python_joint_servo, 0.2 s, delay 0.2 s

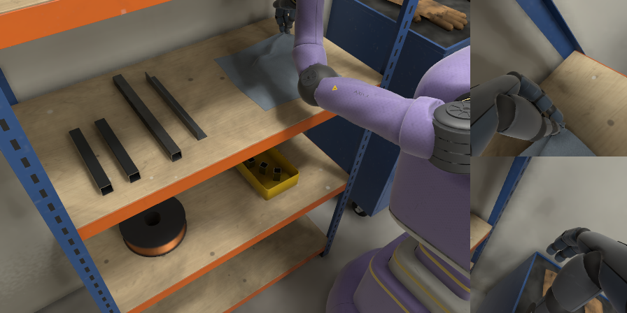R joints 128 24 -78 77 -102 101 -122, 583 -145 1241, 0 1 -100, 99 -14 0, 83, tips 17 -11 104, 26 92 107, 7 92 107. L joints 82 10 -45 65 33 -86 31, 705 122 994, 0 0 -100, -100 6 0, 0, tips 15 -35 106, 26 -43 107, 7 -43 107. Torso joints 275. Camera -102 840 1596, 56 -38 -74, -55 -83 0
right.servo_j([2.232, 0.418, -1.358, 1.347, -1.785, 1.756, -2.125])
right.gripper.move(0.083)
right.move_thumb(0.017, -0.011, 0.104)
right.move_index(0.026, 0.092, 0.107)
right.move_middle(0.007, 0.092, 0.107)
left.servo_j([1.435, 0.180, -0.786, 1.133, 0.573, -1.501, 0.539])
left.gripper.move(0.000)
left.move_thumb(0.015, -0.035, 0.106)
left.move_index(0.026, -0.043, 0.107)
left.move_middle(0.007, -0.043, 0.107)
torso.move(0.275)

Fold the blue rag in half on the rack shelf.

left.servo_j([1.431, 0.213, -0.769, 1.245, 0.599, -1.578, 0.546])
left.move_thumb(0.020, -0.068, 0.089)
left.move_index(0.026, -0.022, 0.093)
left.move_middle(0.007, -0.031, 0.100)
